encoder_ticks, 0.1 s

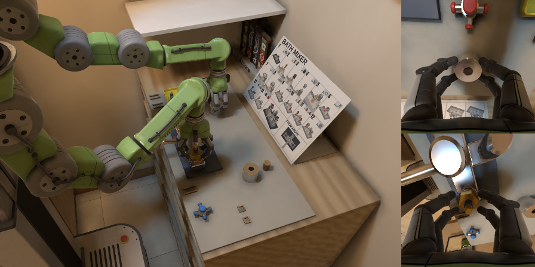R joints -24 8 26 80 118 150 158, 485 -22 92, 0 0 -100, 96 -29 0, 40, tips 18 -30 147, 18 26 147, -18 26 146, -18 -27 147. L joints 3 40 25 19 31 -101 -61, 656 225 51, 0 0 -100, -1 100 0, 37, tips 19 27 146, 18 -27 146, -18 -26 146, -18 27 146. Torso joints 835. Base. Camera 280 -682 896, 22 66 -72, 95 -32 0
1779,2134,2345,2961,3386,3758,3847,40,18,-30,147,18,26,147,-18,26,146,-18,-27,147,2079,2500,2336,2261,2404,901,1352,37,19,27,146,18,-27,146,-18,-26,146,-18,27,146,835,0,0,2048

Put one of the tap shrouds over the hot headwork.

1780,2121,2403,2939,3332,3822,3792,35,18,-26,147,18,26,146,-18,26,146,-18,-26,146,2078,2505,2330,2259,2403,904,1352,20,19,16,143,18,-9,141,-18,-10,141,-18,9,141,835,0,0,2048
